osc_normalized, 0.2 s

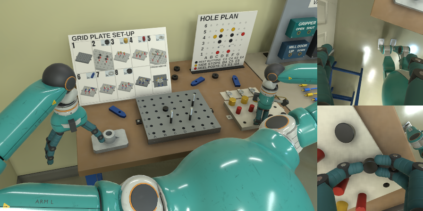R 294 -422 16, 0 0 -100, -71 70 0, 16, tips 0 -19 129, 12 15 131, -12 15 131. L 339 298 189, 0 1 -100, 0 -100 -1, 126, tips 0 75 145, 12 -74 147, -12 -74 147. Base. Camera -208 360 787, 65 -39 -65, -49 -87 3

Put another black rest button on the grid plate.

[0.000, 0.000, 0.030, 0.000, 0.000, 0.000, 0.98, 0.000, 0.000, 0.000, 0.000, 0.000, 0.000, 0.000, 0.000, 0.000, 0.000, 0.000, 0.000, 0.000, 0.000, 0.000, -1.00, 0.000, 0.000, 0.000, 0.000, 0.000, 0.000, 0.000, 0.000, 0.000, 0.000, 0.000, 0.000]
